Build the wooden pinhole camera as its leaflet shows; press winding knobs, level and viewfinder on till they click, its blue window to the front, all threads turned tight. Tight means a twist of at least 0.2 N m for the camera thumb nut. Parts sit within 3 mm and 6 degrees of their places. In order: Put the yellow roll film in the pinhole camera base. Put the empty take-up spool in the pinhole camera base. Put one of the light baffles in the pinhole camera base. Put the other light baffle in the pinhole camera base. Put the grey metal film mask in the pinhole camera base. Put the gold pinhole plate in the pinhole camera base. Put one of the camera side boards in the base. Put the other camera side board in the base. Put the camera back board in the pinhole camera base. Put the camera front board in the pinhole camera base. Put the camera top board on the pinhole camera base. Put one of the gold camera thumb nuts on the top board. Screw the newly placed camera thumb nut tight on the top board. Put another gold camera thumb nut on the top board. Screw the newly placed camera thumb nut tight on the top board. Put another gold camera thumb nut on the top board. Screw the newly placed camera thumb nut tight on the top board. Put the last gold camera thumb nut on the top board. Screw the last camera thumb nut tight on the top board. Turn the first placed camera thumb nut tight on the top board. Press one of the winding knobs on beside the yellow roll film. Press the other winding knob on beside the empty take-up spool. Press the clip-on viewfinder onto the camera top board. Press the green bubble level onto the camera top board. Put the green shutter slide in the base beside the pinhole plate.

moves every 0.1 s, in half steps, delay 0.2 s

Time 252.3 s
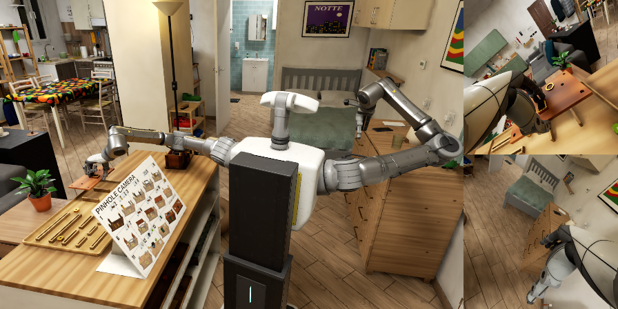C524 R650617572500600500544500590104t509490633i525612635m507613635r489613631e691605491 L338665552479598504596522481049t513484634i525419636m507419635r489455561e434638595

Lt500480497
Lt500480497
L504498499t500480497
L521496520t500480497
L541496545t500480497
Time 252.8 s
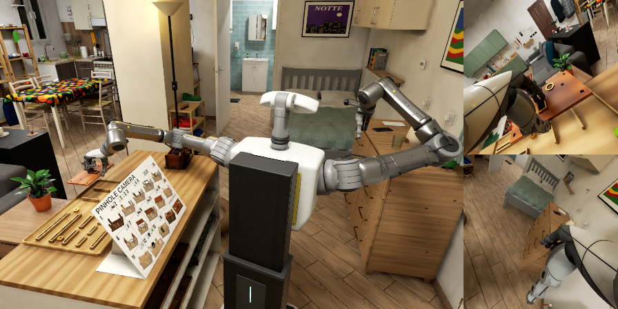C524 R649617572500600500544500590104t509490633i525612635m507613635r489613631e691605491 L337661552479598504596522481049t513484634i525419636m507419635r489453560e433636595

L560498568t500480497e576512549
L570498580500498500500t500480497
L576498584t500480497
L576498584500498500500t500480497
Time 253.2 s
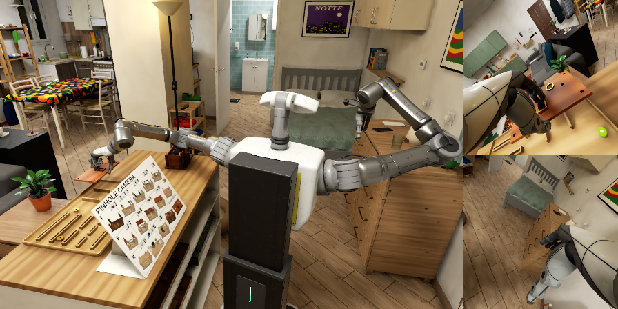C524 R649617572500600500544500590104t509490633i525612635m507613635r489613631e691605491 L345660560478598504596522481049t513484634i525419636m507419635r489453560e442638601

L576498584t500480497
L574498585500498500500t500480497
L576498584t500480497
L577498585t500480497
